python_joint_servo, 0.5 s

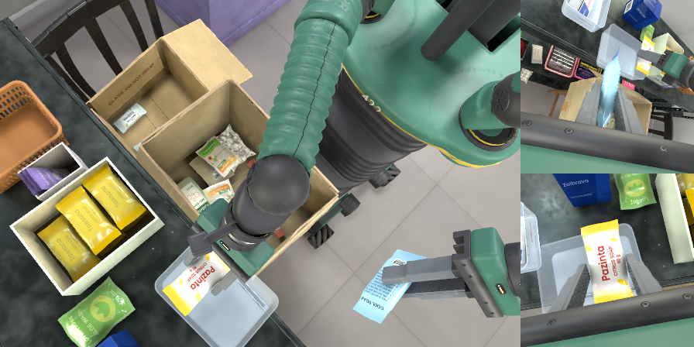R joints -14 53 28 42 -38 62 -148, 717 54 1155, 50 4 -87, 8 -100 0, 55. L joints 54 0 29 106 44 58 -30, 520 246 1268, 56 -38 -74, 7 -86 50, 21. Torso joints 702. Base. Camera 709 92 1816, -25 -16 -96, -75 65 9
right.servo_j([-0.251, 0.932, 0.489, 0.736, -0.658, 1.083, -2.579])
right.gripper.move(0.055)
left.servo_j([0.950, -0.001, 0.511, 1.847, 0.761, 1.005, -0.530])
left.gripper.move(0.021)
torso.move(0.702)
base.move(0.000, 0.000, 0.000)

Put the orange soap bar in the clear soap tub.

right.servo_j([-0.224, 0.926, 0.483, 0.851, -0.667, 0.978, -2.558])
right.gripper.move(0.045)
left.gripper.move(0.000)
